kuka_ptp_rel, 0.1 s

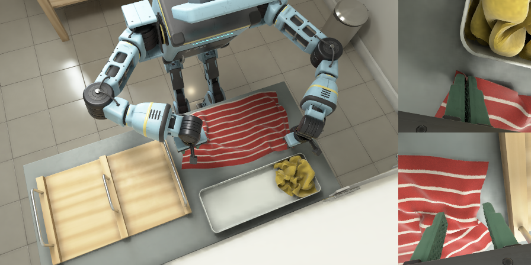R joints 129 44 -100 103 -81 87 -122, 502 -218 90, 0 0 -100, 0 -100 0, 48. L joints 115 29 -94 72 91 -85 43, 611 198 14, 0 0 -100, 0 -100 0, 3. Torso joints 412. Base. Camera 829 -350 1205, -32 16 -94, 35 94 4

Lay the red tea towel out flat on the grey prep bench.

L: PTP_REL {A1 0.12, A2 0.09, A3 0.07, A4 0.09, A5 0.06, A6 -0.15, A7 0.00}
L: GRIP(5.4)
